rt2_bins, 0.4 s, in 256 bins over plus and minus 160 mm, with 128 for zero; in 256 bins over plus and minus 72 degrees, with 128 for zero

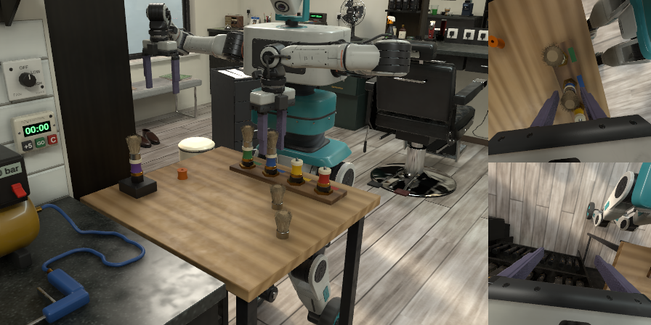R 256 -422 180, 0 0 -100, 0 100 0, 128. L 353 123 97, 0 0 -100, -97 24 0, 54. Base. Camera 1379 803 542, -74 -56 -37, -61 80 0

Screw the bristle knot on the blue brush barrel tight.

0 128 128 128 128 128 128 0 128 127 128 128 128 128 164 128 128 128
